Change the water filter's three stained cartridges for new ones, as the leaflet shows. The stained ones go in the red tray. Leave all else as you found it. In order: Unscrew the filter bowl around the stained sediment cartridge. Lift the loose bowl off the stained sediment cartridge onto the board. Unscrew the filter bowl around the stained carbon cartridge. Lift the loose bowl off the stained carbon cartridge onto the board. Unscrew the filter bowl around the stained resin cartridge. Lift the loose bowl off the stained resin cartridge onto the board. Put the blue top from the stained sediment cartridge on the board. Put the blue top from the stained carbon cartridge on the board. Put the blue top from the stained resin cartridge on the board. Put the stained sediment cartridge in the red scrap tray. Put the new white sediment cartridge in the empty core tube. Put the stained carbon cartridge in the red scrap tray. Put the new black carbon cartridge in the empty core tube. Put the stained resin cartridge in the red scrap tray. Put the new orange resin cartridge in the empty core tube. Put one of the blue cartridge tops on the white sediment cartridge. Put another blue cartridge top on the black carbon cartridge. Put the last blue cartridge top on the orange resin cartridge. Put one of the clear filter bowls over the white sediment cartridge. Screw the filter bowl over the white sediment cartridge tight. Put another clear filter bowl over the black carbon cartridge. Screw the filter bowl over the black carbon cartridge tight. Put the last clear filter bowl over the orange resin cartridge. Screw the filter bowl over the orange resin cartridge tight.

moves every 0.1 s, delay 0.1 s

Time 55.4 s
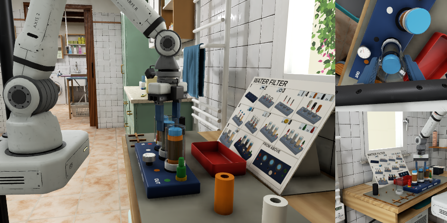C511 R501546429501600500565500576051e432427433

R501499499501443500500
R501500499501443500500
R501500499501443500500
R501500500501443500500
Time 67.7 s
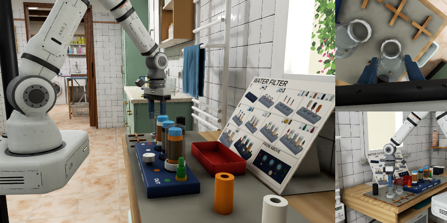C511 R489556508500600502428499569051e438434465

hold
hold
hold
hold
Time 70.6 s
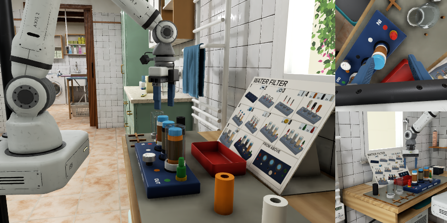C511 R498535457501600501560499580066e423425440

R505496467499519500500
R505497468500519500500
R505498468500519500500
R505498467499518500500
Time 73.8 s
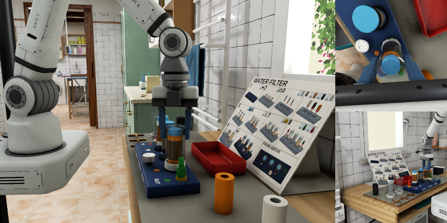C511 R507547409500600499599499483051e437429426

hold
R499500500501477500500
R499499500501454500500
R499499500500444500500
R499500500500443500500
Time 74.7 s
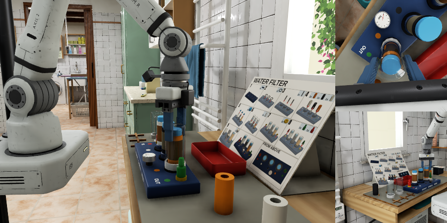C511 R505546409501600500545499589051e437429426

R500500499500444500500
R500500499500443500500
R500500499500443500500
R500500499500444500500
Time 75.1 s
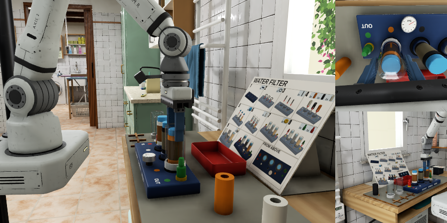C511 R505546409501600501464499593051e437429426

R500500500500444500500
R500500500500444500500
R500500500500444500500
R500500500500443500500
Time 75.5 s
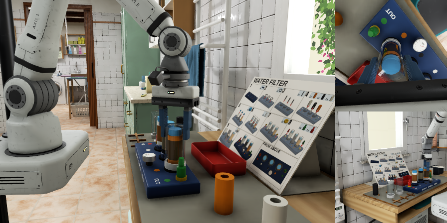C511 R504546408500600501407499537051e437429426

R500500500500443500500
R500500501500444500500
R500500501500444500500
R500500500500447500514
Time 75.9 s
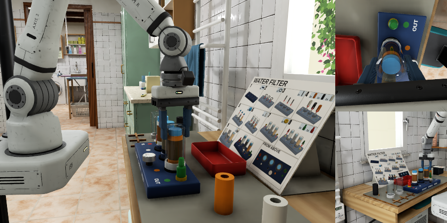C511 R505546407499600501410499456051e437429426

R500500500500466500508
hold
hold
hold
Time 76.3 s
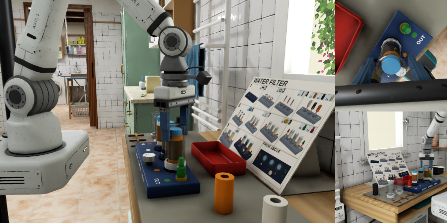C511 R506546407499600500435499424061e437429426

hold
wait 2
R500500500500523500500
R500500500500546500500
R500500500500556500500
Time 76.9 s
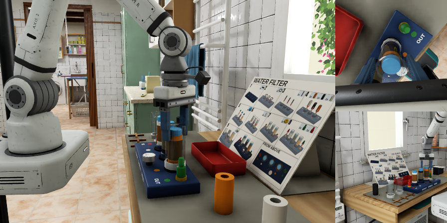C511 R505546407499600500425499433059e437429426

R500500500500556500500
R500500500500556501500
R501499500500556501500
R501499500500557500500
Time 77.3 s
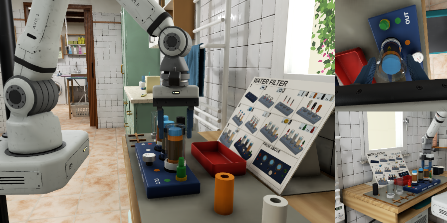C511 R505546407499600501400499510059e437429426

R499500500500557500500
R499500500500556500500
R500500500500556500500
R500499500500556500500
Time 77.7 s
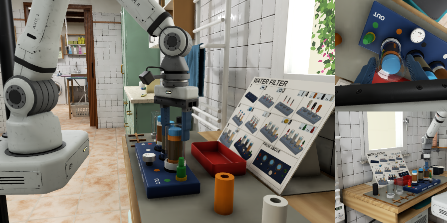C511 R505546408500600501449499586059e437429426

R499499500500557500500
R500500500500557500500
R500501500500556500500
R500501500500556501500
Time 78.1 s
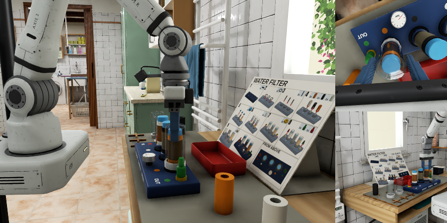C511 R505546409501600500530499596059e437429426

R500500500500556500500
R500500500500557500500
R500499500500557500500
R500500499500556500500
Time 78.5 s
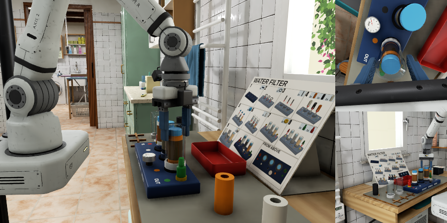C511 R506546409501600499591499542059e437429426

R500500499500556500500
R499500500500556500500
R500499500500556500500
R500499500500557500500
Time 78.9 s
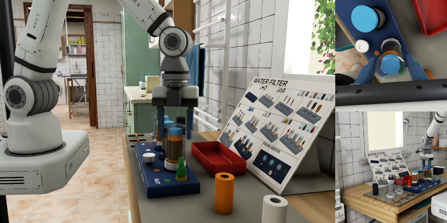C511 R507546408500600499592500462059e437429426

R500499500500557500500
R500500500500556500500
R500500500500552500500
R500500500500533500500
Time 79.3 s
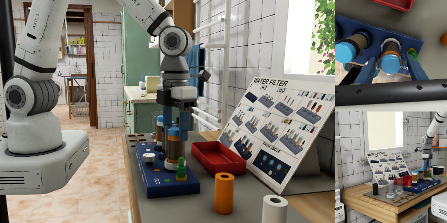C511 R507546407499600499543500410059e437429426

R500499500500513500500
hold
R500500500499500500483
hold
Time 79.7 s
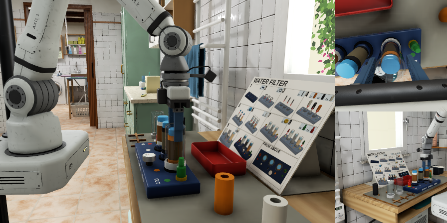C511 R506546407499600500514500401059e437429426

R500500500500499500500
hold
hold
hold
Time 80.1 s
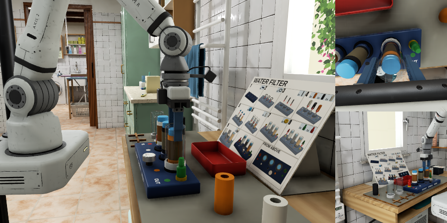C511 R506546407499600499515499401051e437429426

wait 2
R500500499500477500500
R500500499500454500500
R500500499500444500500
R500500499500443500500
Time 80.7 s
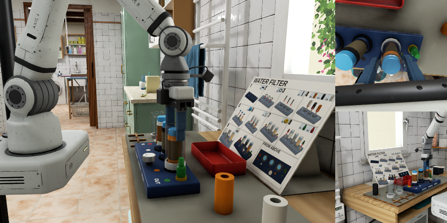C511 R507546408499600499554499416051e437429426

R499500499500443500500
R499500499500443500500
R499501498500443500500
R499501498500443500500
